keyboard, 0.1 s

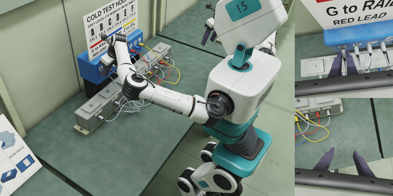R 369 842 1411, -15 97 20, 81 0 59, 64. L -210 879 1140, -36 90 24, 56 0 83, 13. Base. Camera 1103, 1 68 73, 100 -1 0

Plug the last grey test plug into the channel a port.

L> a2 r1 w1 x13
